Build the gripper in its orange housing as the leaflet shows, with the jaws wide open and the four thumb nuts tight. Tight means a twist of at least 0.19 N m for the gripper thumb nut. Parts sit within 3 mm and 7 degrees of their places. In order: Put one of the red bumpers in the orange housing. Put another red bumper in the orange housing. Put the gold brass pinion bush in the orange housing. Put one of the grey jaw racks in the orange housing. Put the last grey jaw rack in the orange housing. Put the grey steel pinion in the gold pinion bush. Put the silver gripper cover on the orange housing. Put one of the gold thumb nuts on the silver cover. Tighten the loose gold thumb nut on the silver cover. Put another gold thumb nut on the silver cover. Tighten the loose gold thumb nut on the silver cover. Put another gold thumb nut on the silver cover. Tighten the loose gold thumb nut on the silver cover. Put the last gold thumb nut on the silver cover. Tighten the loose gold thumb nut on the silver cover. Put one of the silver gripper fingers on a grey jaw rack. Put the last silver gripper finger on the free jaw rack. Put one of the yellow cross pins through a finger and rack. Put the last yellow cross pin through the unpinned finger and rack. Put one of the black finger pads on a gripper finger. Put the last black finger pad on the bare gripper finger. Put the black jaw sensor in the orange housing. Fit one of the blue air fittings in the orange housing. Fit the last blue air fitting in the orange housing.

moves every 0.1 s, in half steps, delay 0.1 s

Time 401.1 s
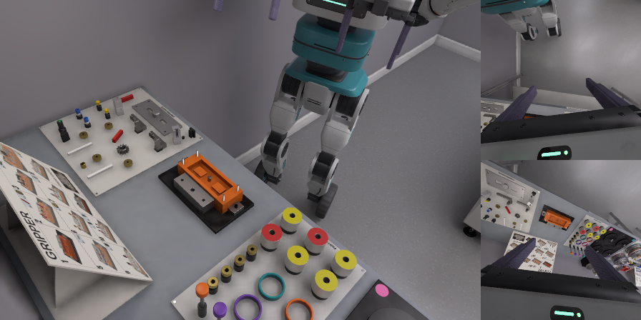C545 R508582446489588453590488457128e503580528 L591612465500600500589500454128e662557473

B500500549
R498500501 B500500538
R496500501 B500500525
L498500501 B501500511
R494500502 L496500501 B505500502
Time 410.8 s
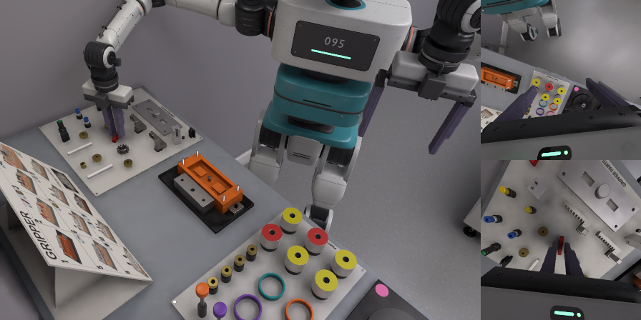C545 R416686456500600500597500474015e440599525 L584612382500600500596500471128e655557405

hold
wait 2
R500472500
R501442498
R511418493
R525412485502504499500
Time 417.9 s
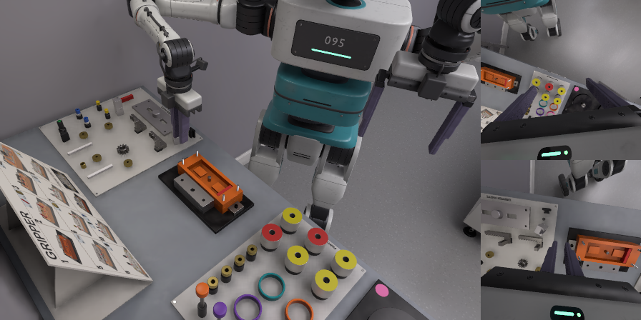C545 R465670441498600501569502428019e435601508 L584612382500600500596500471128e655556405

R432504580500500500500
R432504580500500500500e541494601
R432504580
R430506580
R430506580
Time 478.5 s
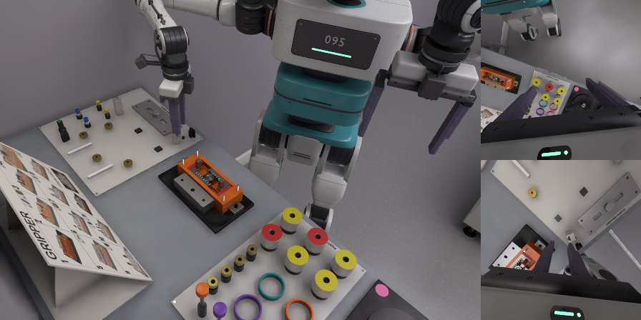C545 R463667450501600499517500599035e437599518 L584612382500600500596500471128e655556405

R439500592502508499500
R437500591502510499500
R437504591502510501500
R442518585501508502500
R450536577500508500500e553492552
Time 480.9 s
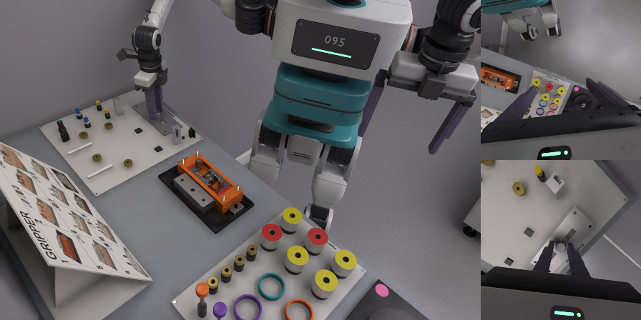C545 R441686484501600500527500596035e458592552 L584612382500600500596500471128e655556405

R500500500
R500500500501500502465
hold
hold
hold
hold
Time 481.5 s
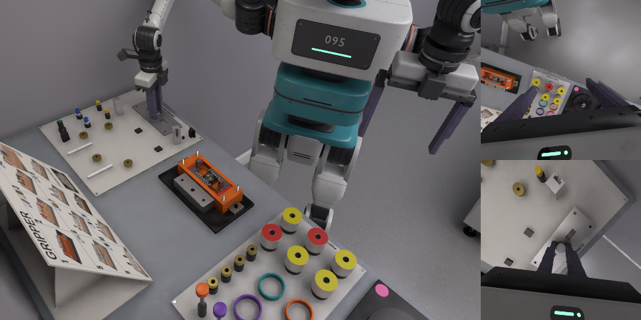C545 R440686484499600500528500596025e458591552 L584612382500600500596500471128e655556405

hold
R500472500
R502442499e517502516
R505416495e517504516
R510406483e502504501
R528424458
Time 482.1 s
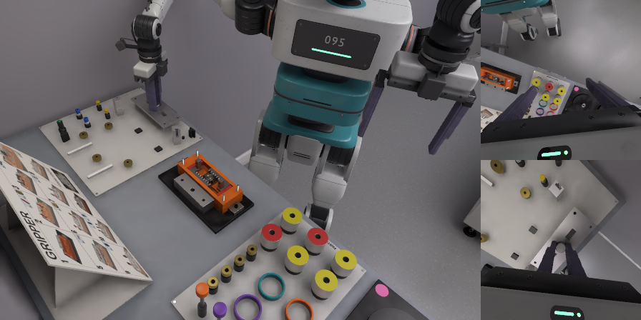C545 R441675484499600500528501596025e461592555 L584612382500600500596500471128e655556405

R546454430
R557480417501500498500
R560492412
R559498410
R561498410
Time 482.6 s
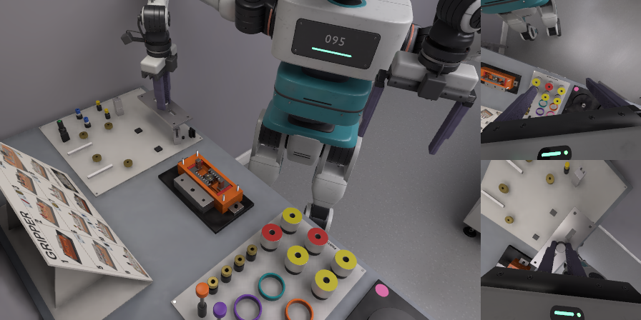C545 R453664466500600501528499596025e448594540 L584612382500600500596500471128e655555405

R561498410
R561498410
R559500410
R559498410
R562498412
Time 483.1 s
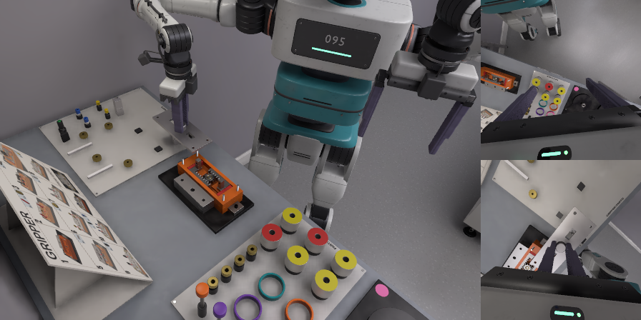C545 R469664441500600501528499596025e435601508 L584612382500600500596500471128e655555405

R562498412
R559498410e519512381
R556498415e524506394
R543502435e525506421
R529508459e517504454
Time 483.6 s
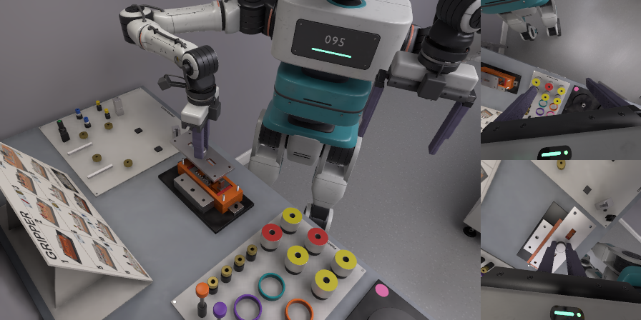C545 R485664417500600501528499596025e438606474 L584612382500600500596500471128e655556405

R515508478e512504474
R509504487e505504488
R504502493500498500500
hold
hold
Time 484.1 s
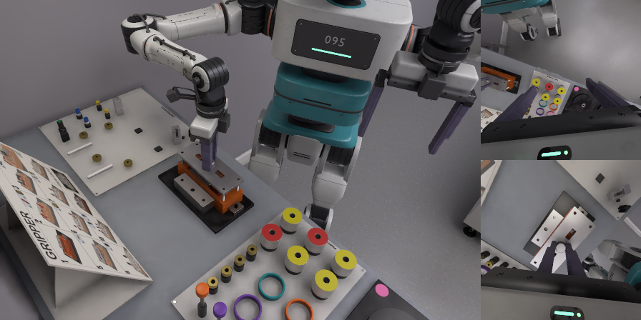C545 R489666410500600501527499596025e441608467 L584612382500600500596500471128e655556405

R500498500
hold
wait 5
R500502500
R500506500
R500508500
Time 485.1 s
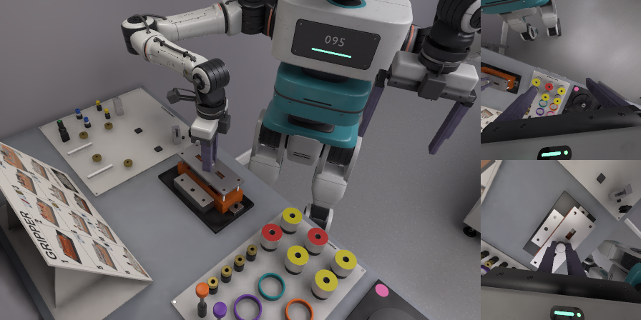C545 R490666410500600501527499596025e441608466 L584612382500600500596500471128e655556405

R500508500
R500508500
R500508500
R500508500
R500512500
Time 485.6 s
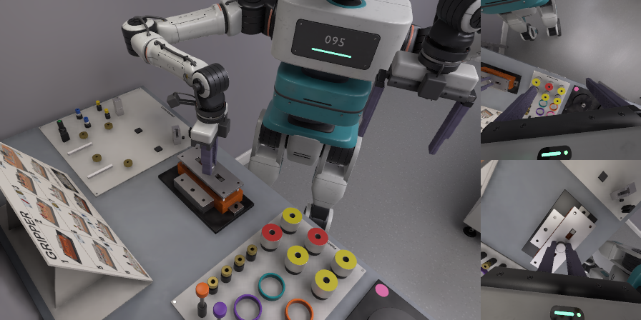C545 R490669410500600501527499596025e441609466 L584612382500600500596500471128e655556405

R500514500
R500516500
R500518500
R500514500
R500508500
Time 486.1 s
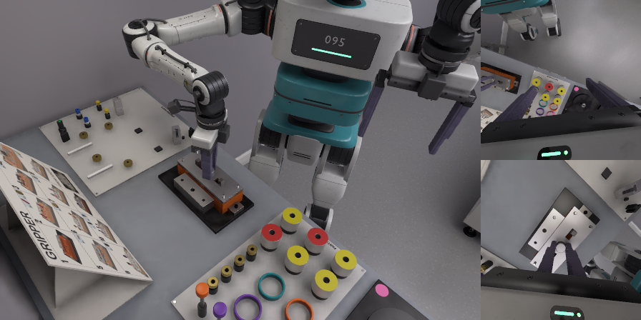C545 R490674410500600501527499596025e441611467 L584612382500600500596500471128e655556405

hold
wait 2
R500502500500500500510
R500502500500500500507
hold
hold
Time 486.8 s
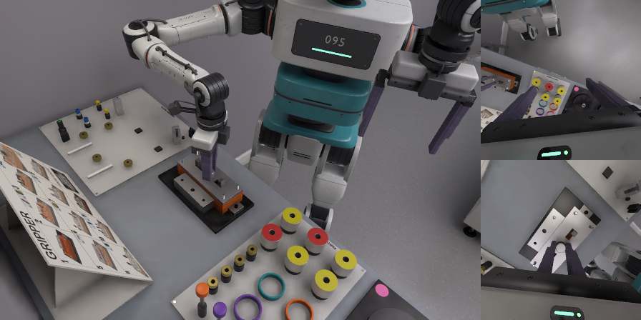C545 R490675410500600500527500596025e441611467 L584612382500600500596500471128e655556405

hold
hold
hold
hold
R500478500
R497458503
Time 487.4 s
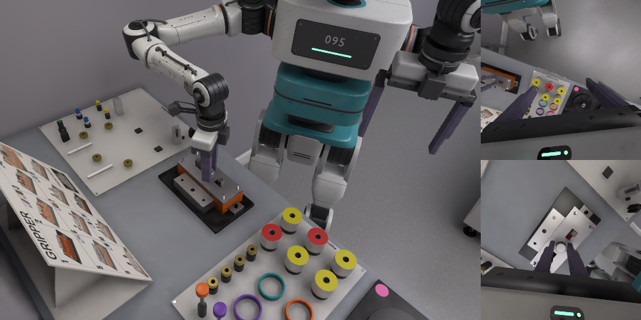C545 R489675410500600500527500596032e441611467 L584612382500600500596500471128e655556405

R477454516500496500500
R456464530500492500500
R433484544500488500500
R419504554500486500500
R414512558500486500500
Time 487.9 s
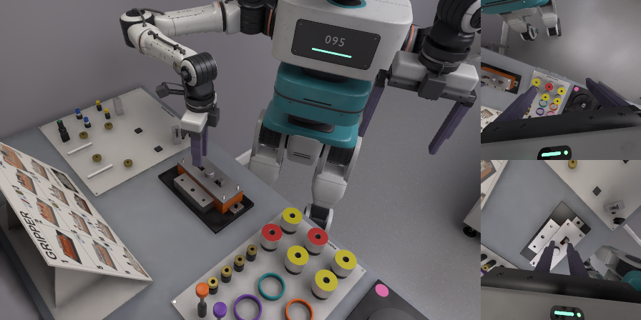C545 R481666416500600500521500598032e437607477 L584612382500600500596500471128e655556405

R414512558500484500500
R414512558502484499500
R414512558502486501500
R414512558501486502500
R414512558500484500500
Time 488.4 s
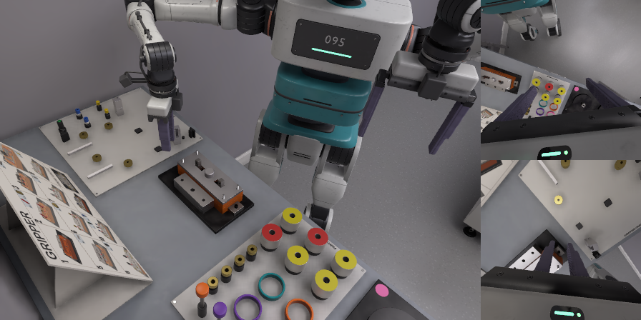C545 R457669432500600500507500600032e435603503 L584612382500600500596500471128e655556405

R414512558500484500500
R412512558501484502500
R412512558501484502500
R414512558500484500500e515490550
R414512558500484500500
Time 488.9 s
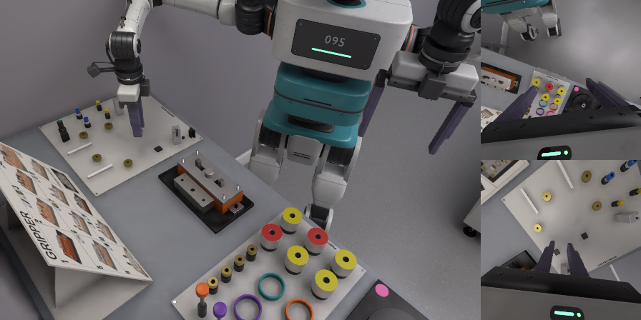C545 R433672448500600500493500600032e439597522 L584612382500600500596500471128e655556405

R413512556499484502500
R414514558501486502500
R419516554500486500500
R444524537500490500500
R470530520501494502500
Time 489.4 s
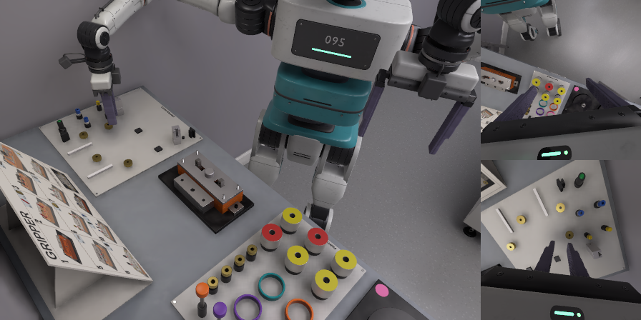C545 R410676463501600500478500598032e442595530 L584612382500600500596500471128e655556405

R487524507
R493516504
R497508503
R498504501
hold
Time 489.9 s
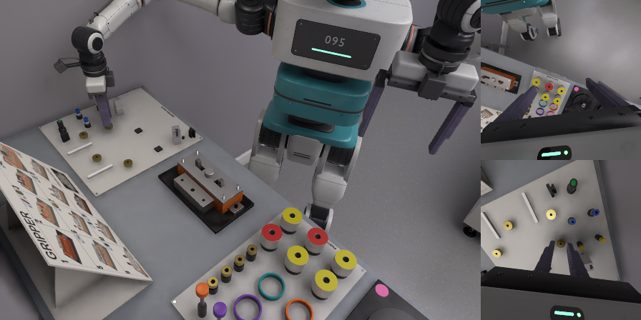C545 R406682467500600500476500597032e442595530 L584612382500600500596500471128e655556405

hold
hold
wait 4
R500516500
R500530500
R500528500
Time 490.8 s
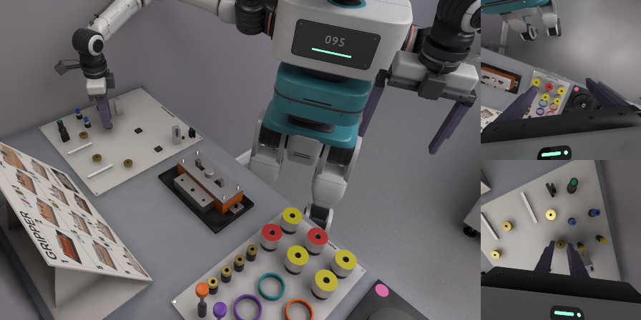C545 R406684467500600500476500597032e442595529 L584612382500600500596500471128e655556405

R500516500
R500508500
R500502500
hold
R500500500500500500468
R500500500
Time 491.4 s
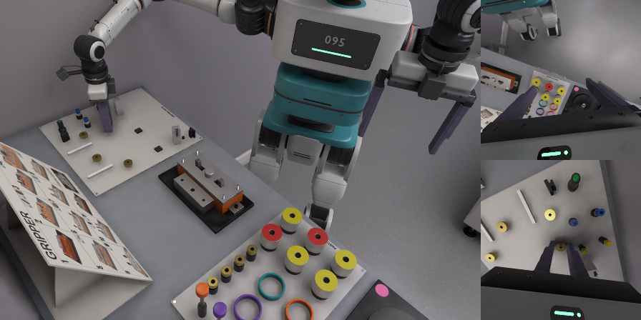C545 R406687467500600500476500597032e441596528 L584612382500600500596500471128e655556405

hold
hold
hold
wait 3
R500474500
R502444499
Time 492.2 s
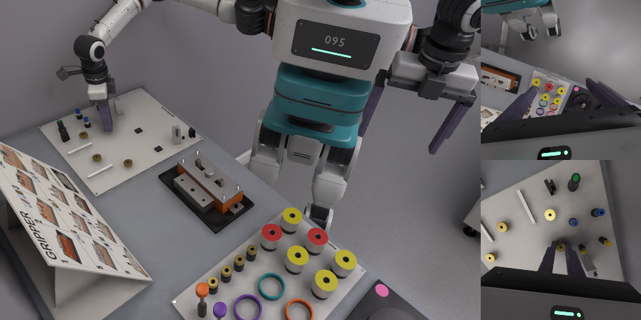C545 R406687467500600500476500597024e441596528 L584612382500600500596500471128e655556405

R507420494
R517412487500496500500e505502511
R539434469500478500500
R565462448502460499500
R578484436502452499500
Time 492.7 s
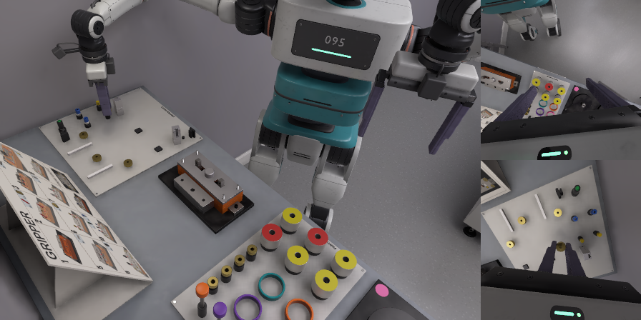C545 R410669463499600499469500595024e443595531 L584612382500600500596500471128e655556405

R580496434499452498500
R582502435499454498500
R582502435499456498500
R582500435499456498500
R580500436499454498500
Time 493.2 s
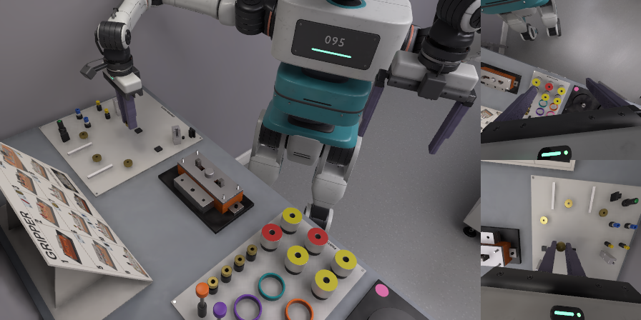C545 R432667445500600500432500573024e438598520 L584612382500600500596500471128e655556405

R580500436500454500500
R582500435500456500500
R582500433499456498500e492512415
R582500435499454498500e499514416
R582498435498454499500e505512410
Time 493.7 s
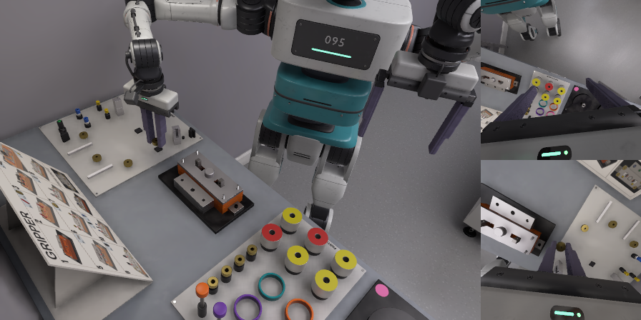C545 R454667428500600501407500538024e434604499 L584612382500600500596500471128e655556405

R583500437500456500500e510516411
R580498434500456500500e517514407
R580500434499454498500
R580500436498454499500
R582500435498456501500
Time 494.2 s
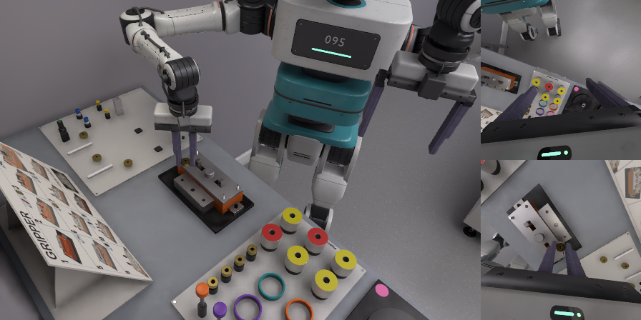C545 R476667410500600501400500495024e438608473 L584612382500600500596500471128e655556405

R582500435498456501500
R577502439498458501500
R558506454499468498500
R536508470499480498500
R520508482498488499500
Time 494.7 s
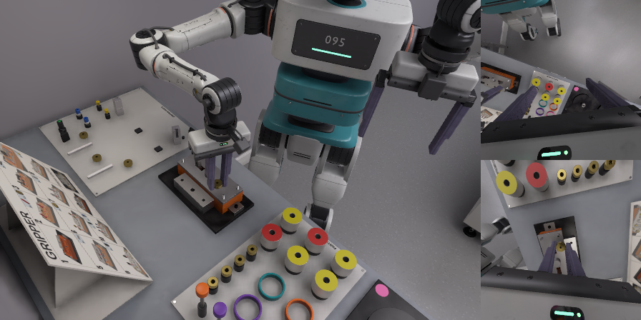C545 R497667393500600501409500458024e450610451 L584612382500600500596500471128e655556405

R512506491498494501500
R505502497500496500500
R504500499500498500500
R502500499
hold
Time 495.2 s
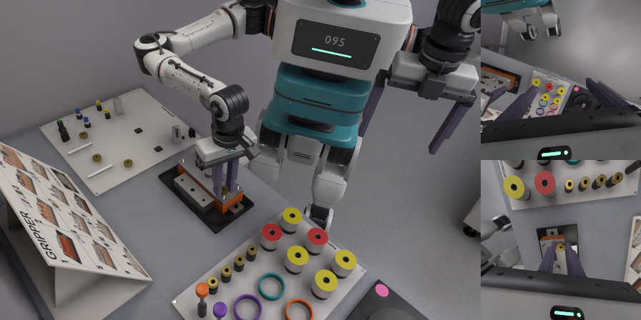C545 R500669391500600500413500452024e452610448 L584612382500600500596500471128e655556405

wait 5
R500502500
R500506500
R500508500
R500510500
R500512500
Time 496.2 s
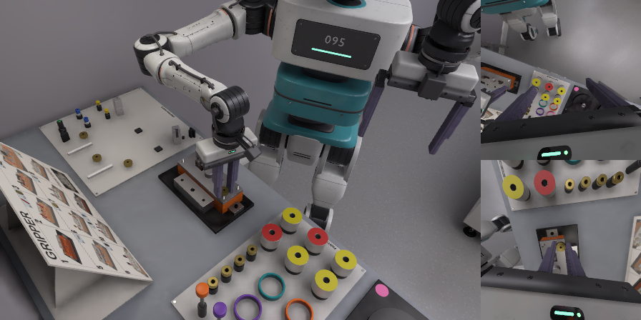C545 R500670391500600500412500452024e452611448 L584612382500600500596500471128e655556405

R500514500
R500512500e500500500
R500508500e498494501
Re500500500
R500502500
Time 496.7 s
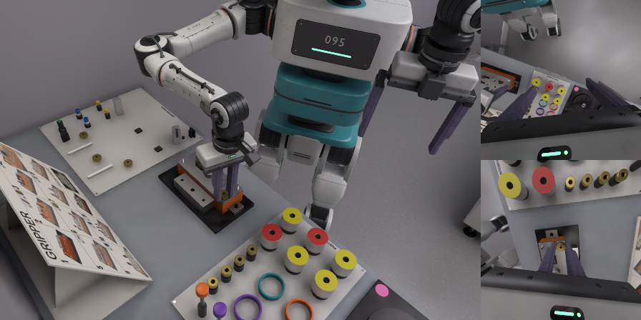C545 R500673391500600500412500452024e452611448 L584612382500600500596500471128e655556405

hold
hold
R500502500500546500500
R500502500500590500500
R500502500500606500500e500502500
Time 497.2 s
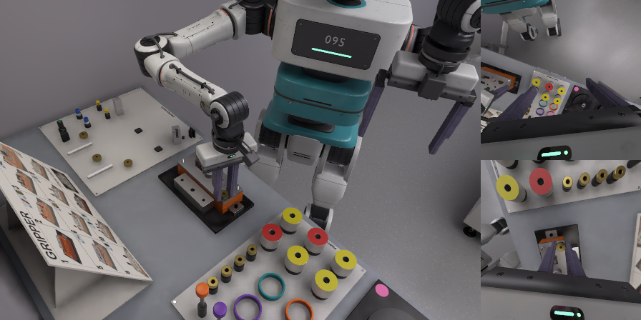C545 R500673391500600500407500464024e452612448 L584612382500600500596500471128e655556405

R500502500500608500500
R500502500500608500500
R500502500500608500500
R500502500500608500500
R500502500500608500500
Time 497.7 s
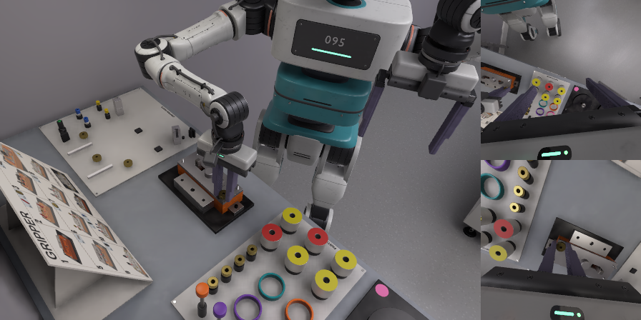C545 R500673391500600500420500560024e453614448 L584612382500600500596500471128e655556405

R500502500500608500500e499502502
R500502500500608500500
R500502500500608500500
R500502500500608500500
R500502500500608500500
